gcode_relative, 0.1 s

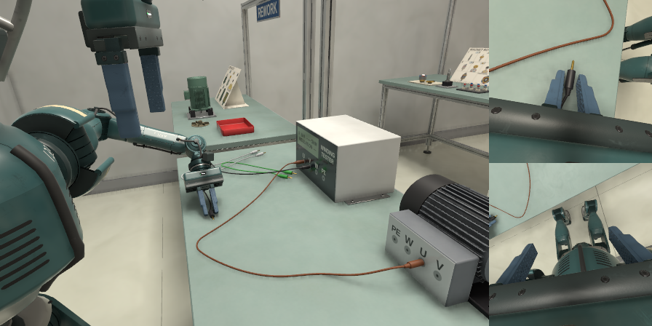R 288 5 392, 0 0 -100, 0 -100 0, 110. L 299 406 16, 20 -68 -70, -96 -28 0, 20. Base. Camera 403 -368 469, 0 93 -38, 100 -3 -6

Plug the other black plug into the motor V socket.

T2 G91 G1 X0.0 Y0.0 Z0.0 A0.0 B0.0 C0.0 S0.0
